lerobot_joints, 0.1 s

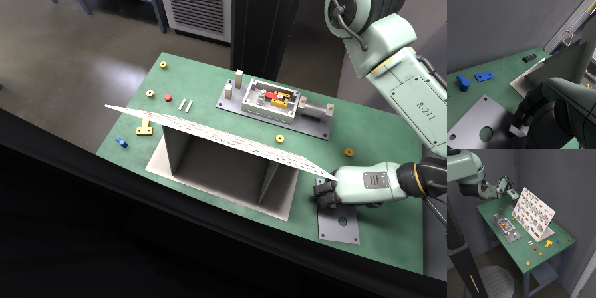R joints -48 46 37 -30 -105 124, 562 367 853, 0 0 -100, 20 -98 1, 30, tips 19 32 149, 30 81 150, 8 81 150, -14 49 80. Torso joints 702. Base. Camera 745 136 1405, -37 -14 -92, -33 94 -1
{"j1.pos": -47.9, "j2.pos": 46.1, "j3.pos": 36.8, "j4.pos": -30.4, "j5.pos": -104.8, "j6.pos": 124.2, "grip.pos": 26, "thumb_x.pos": 19.5, "thumb_y.pos": 31.7, "thumb_z.pos": 148.8, "index_x.pos": 30.5, "index_y.pos": 80.8, "index_z.pos": 149.8, "middle_x.pos": 8.1, "middle_y.pos": 80.9, "middle_z.pos": 149.9, "ring_x.pos": -13.6, "ring_y.pos": 48.6, "ring_z.pos": 80.0, "t1.pos": 701.5, "forward.pos": 0.0, "left.pos": 0.0, "turn_left.pos": 0.0}

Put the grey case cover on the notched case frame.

{"j1.pos": -47.9, "j2.pos": 46.4, "j3.pos": 35.2, "j4.pos": -30.2, "j5.pos": -103.7, "j6.pos": 124.9, "grip.pos": 26, "thumb_x.pos": 19.4, "thumb_y.pos": 31.6, "thumb_z.pos": 148.8, "index_x.pos": 30.5, "index_y.pos": 80.9, "index_z.pos": 149.8, "middle_x.pos": 8.0, "middle_y.pos": 80.4, "middle_z.pos": 149.5, "ring_x.pos": -13.6, "ring_y.pos": 48.6, "ring_z.pos": 79.8, "t1.pos": 701.5, "forward.pos": 0.2, "left.pos": 0.0, "turn_left.pos": 0.0}
